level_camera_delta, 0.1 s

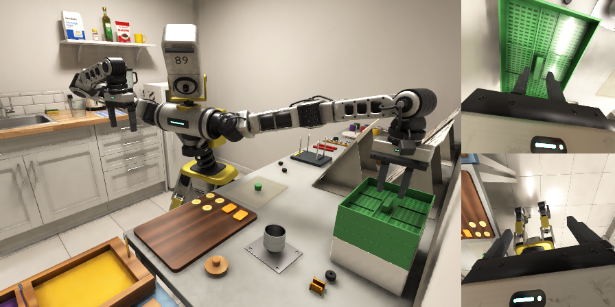R -400 224 896, 0 100 0, -83 0 55, 110. L 391 289 530, 0 100 0, -72 0 70, 34. Base. Camera 486, 0 35 94, 100 0 0

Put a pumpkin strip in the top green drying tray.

L491487505500500500503 B500500500
